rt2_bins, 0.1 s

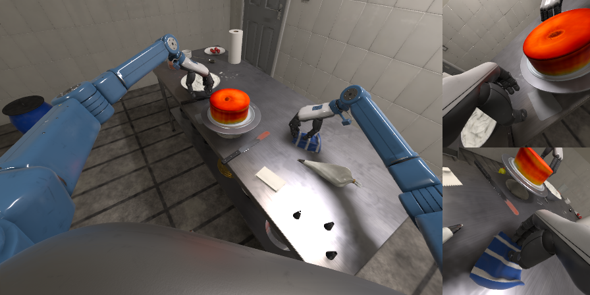R 858 -227 22, 0 0 -100, 24 97 0, 26, tips 21 44 176, 29 91 178, 6 91 177, -18 89 172, -40 91 155. L 948 332 132, 0 0 -100, -61 79 0, 60, tips 21 -26 177, 30 -107 178, 6 -107 178, -18 -108 172, -39 -110 155. Camera 136 19 652, 65 16 -75, 23 -97 0

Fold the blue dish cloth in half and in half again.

0 128 128 128 128 128 128 229 128 129 128 128 127 128 128 128 128 128 127 128 128 128 128 128 128 128 128 128 128 143 128 128 128 128 128 128 128 128 128 128 128 128 128 128 128
